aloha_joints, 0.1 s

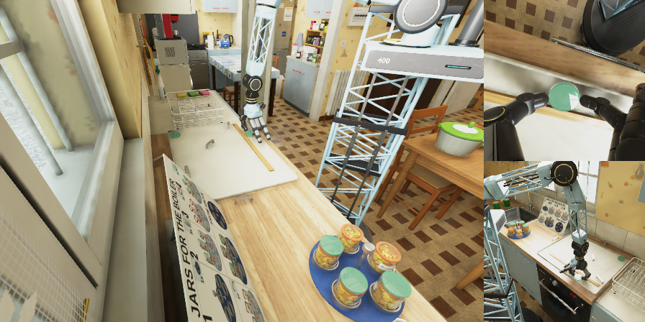R joints 93 68 7 105 -46 9 -105, 94 -575 19, 0 0 -100, 49 87 0, 53, tips 0 -39 162, 30 124 157, 0 37 164, -30 124 157. Torso joints 873. Camera 1113 -154 589, -75 -34 -57, -43 90 2
[1.625, 1.195, 0.129, 1.837, -0.802, 0.163, -1.840, 0.35, 0.000, -0.039, 0.162, 0.030, 0.124, 0.157, 0.000, 0.037, 0.164, -0.030, 0.124, 0.157, 0.873]

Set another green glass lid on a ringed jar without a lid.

[1.624, 1.196, 0.129, 1.836, -0.802, 0.163, -1.840, 0.24, 0.000, -0.036, 0.162, 0.030, 0.121, 0.160, 0.000, 0.032, 0.162, -0.030, 0.120, 0.160, 0.873]
